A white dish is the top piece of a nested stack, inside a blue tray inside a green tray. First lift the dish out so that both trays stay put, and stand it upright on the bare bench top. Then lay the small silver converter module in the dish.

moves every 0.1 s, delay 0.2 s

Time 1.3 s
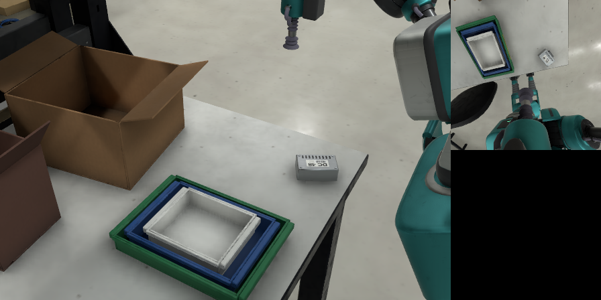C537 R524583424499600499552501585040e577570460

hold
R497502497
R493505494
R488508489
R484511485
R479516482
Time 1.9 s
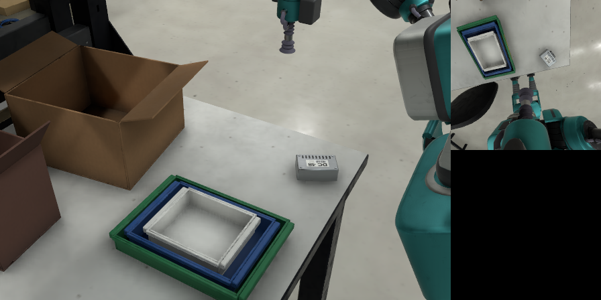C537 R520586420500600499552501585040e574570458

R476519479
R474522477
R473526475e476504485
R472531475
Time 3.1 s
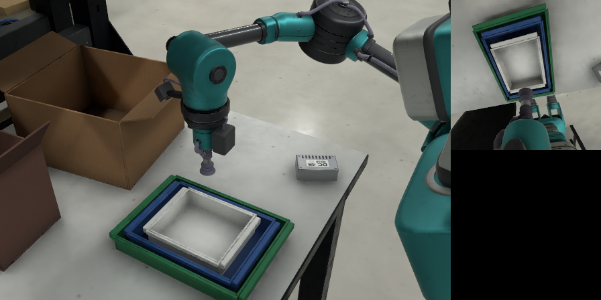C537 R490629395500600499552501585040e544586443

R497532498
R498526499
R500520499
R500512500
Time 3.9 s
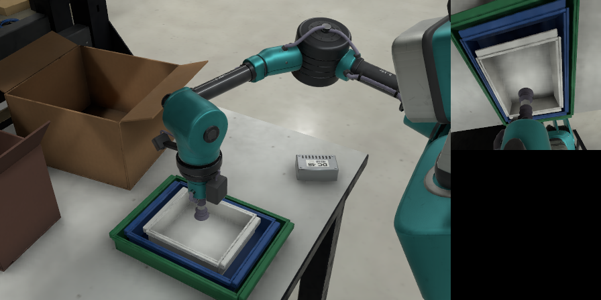C537 R489645394499600499552501585040e541594443

R500510501
R500514501
R500516501
R500518501
R499518501
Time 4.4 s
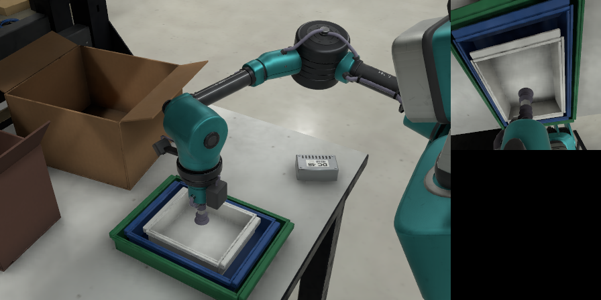C537 R489650395500600499552501585040e541597443

R500515500
R500512500500500500460
R500509501
R500506501
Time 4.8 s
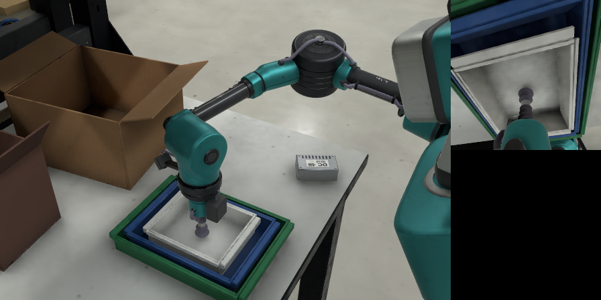C537 R489656395500600499552501585040e541601443

R500504500
R500503500
R500503500
hold
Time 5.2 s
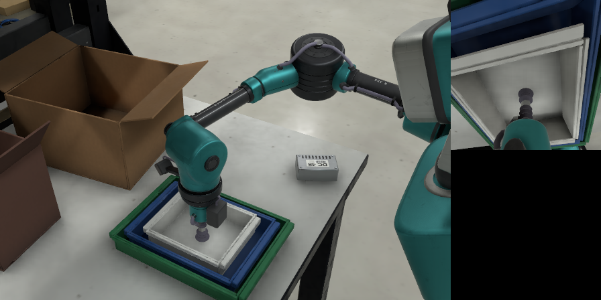C537 R489658395499600499552501585000e540602443

R500503500
hold
hold
R500504500
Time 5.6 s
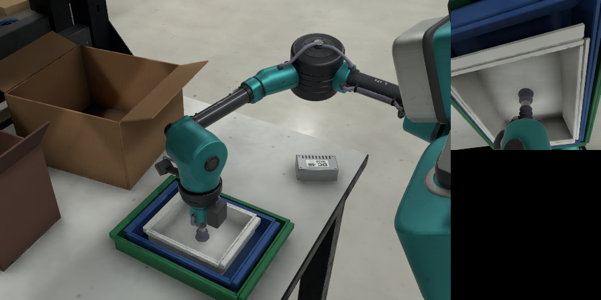C537 R489658395499600499552501585000e540602443

R500505499
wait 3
R500503499
R500502499
R500501499
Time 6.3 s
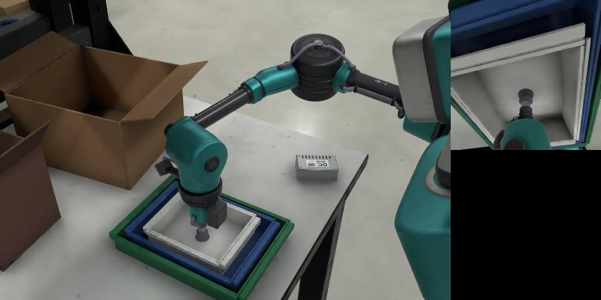C537 R488659395499600499552501585000e540602443

R500498500
R501496500
R501493500
R500491500
R500490500
R500489500
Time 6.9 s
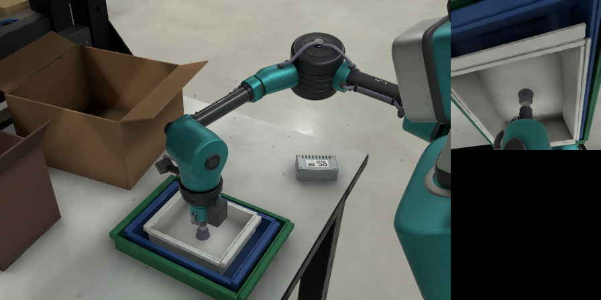C537 R489657395499600499552501585000e541601443

R500488500
R500488500e501490499
R500488500
R499488500
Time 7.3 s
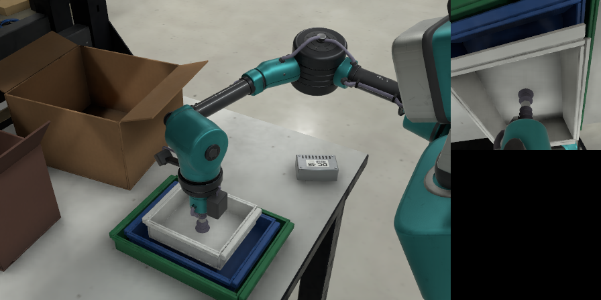C537 R489652395499600499552501585000e541598443

R500489500
R500490500
R500493499
R500495500
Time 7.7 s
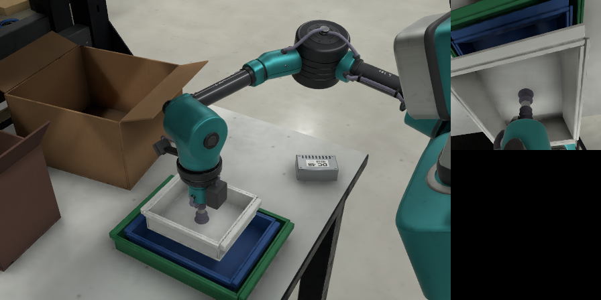C537 R489647395499600499552501585000e542595443

R500497500
hold
hold
R501499503
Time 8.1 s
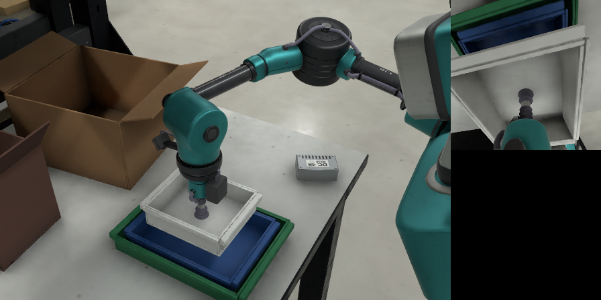C537 R489645395500600499552501585000e542594443

R502497507
R503497511
R505498514
R507498518
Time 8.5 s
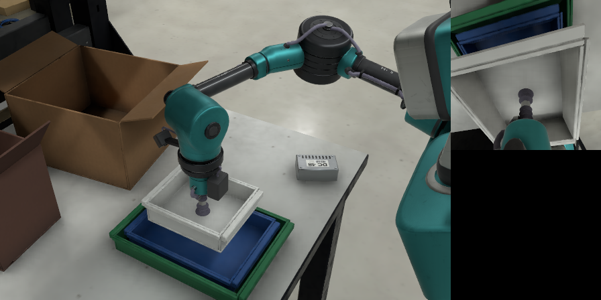C537 R489644398499600499552501585000e543594445

R507498521
R508498524
R509499525
R510500527
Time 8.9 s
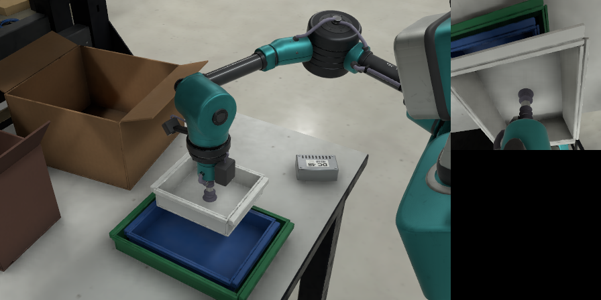C537 R493644407499600499552501585000e549594452

R510500529
R510500530
R509501530
R509502529e518499513
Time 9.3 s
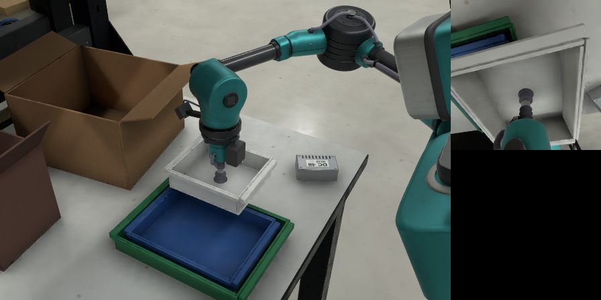C537 R498644421499600499552501585000e558595459

R509502527
R508503524
R508505521
R507506519
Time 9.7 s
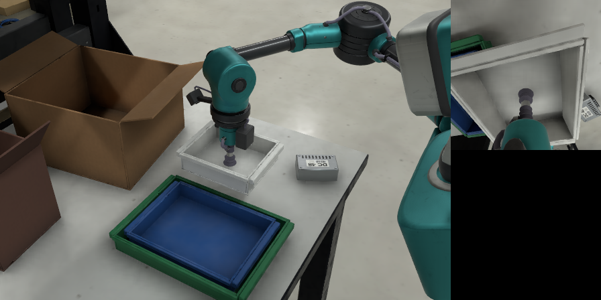C537 R502645432499600499552501585000e566595464

R505508516
R503510512
R502512508
R501514504
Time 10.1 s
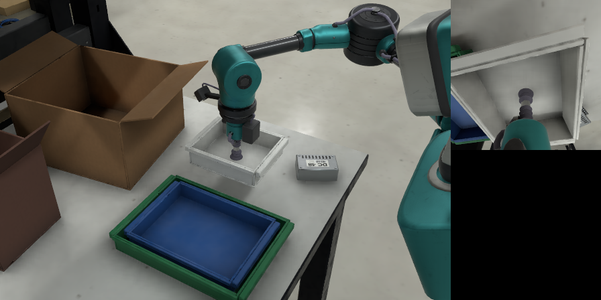C537 R505648438500600499552501585000e570598467

R500514501
R500514500
R501513500
R500511500
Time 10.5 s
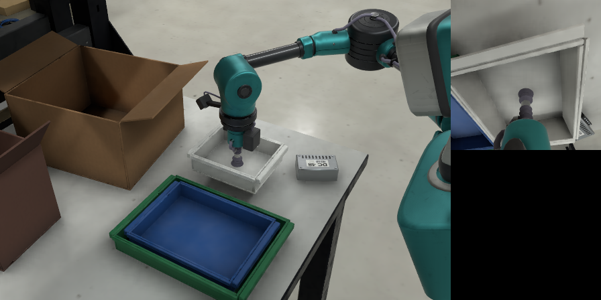C537 R505655439500600499552501585000e570601467

R500509500
R500507500
R500506500
R500504500
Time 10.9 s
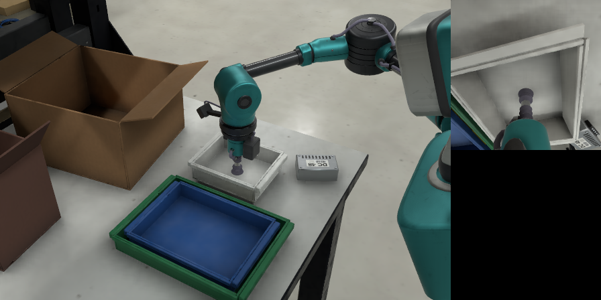C537 R505659439500600499552501585000e570603467

R500502500
R500501500
R500502499
hold
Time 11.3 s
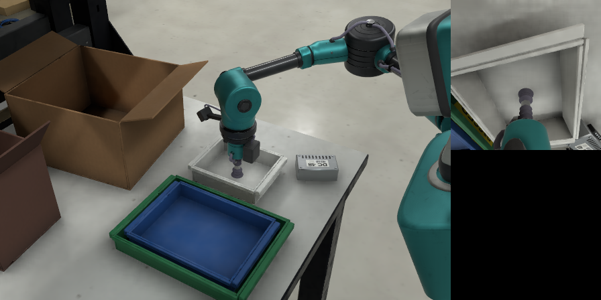C537 R505660439499600499552501585000e570603467

hold
R500502500
hold
hold
R500503500500500500530
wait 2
R500502500
hold
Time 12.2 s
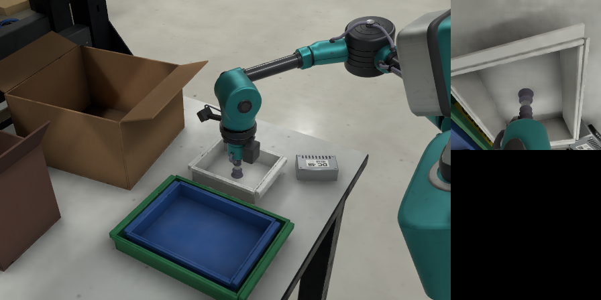C537 R505661439499600499552501585040e570604467

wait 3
R500496500
R501491500
R502487500
R503484500
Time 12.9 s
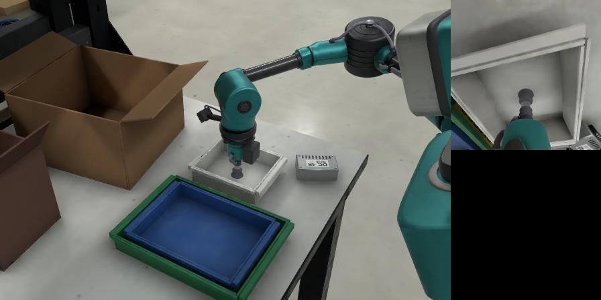C537 R505659439499600499552501585040e570603467

R506480500
R510478501
R514478501
R518478501
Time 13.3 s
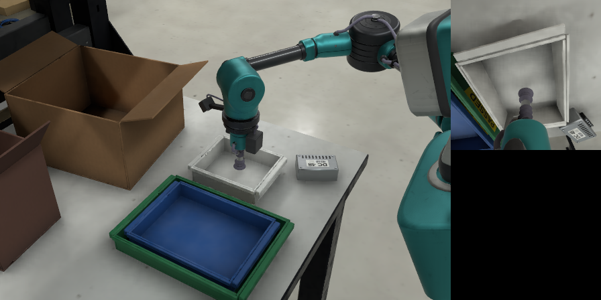C537 R508651439499600499552501585040e573599468

R523480502
R528484502
R531488502
R533491502
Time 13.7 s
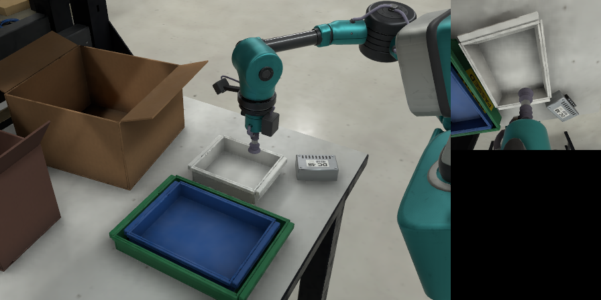C537 R518642439499600499552501585040e583596471

R534495501e530497506
R533499501
R530505501
R529510502
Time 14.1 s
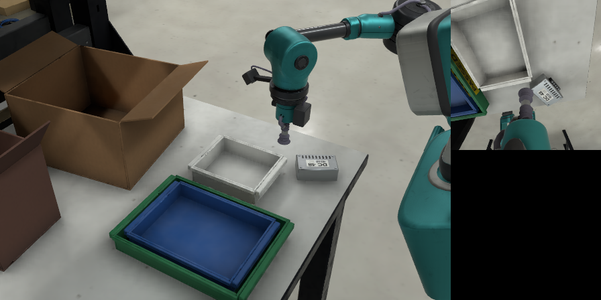C537 R531639439499600499552501585040e596595473

R524512502
R519515501
R513517501
R507517500
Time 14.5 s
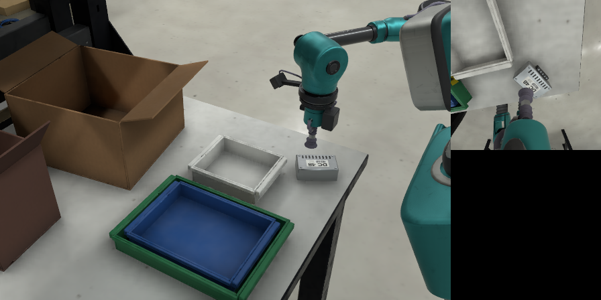C537 R543645440499600499552501585040e607599473

R503514500
R501510500
R500508499
R499508499500500500461
